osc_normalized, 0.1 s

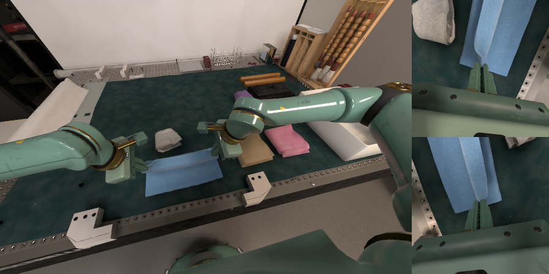R 432 -108 888, 23 27 -94, 97 0 24, 3. L 429 132 887, 24 -25 -94, -97 -6 -23, 4. Base. Camera 175 -17 1289, 63 -15 -76, -22 -97 0

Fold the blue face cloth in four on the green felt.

[-0.037, -0.002, -0.048, -0.013, -0.033, -0.012, 0.97, -0.038, -0.003, -0.051, 0.000, -0.018, 0.005, 0.98, 0.000, 0.000, 0.000]
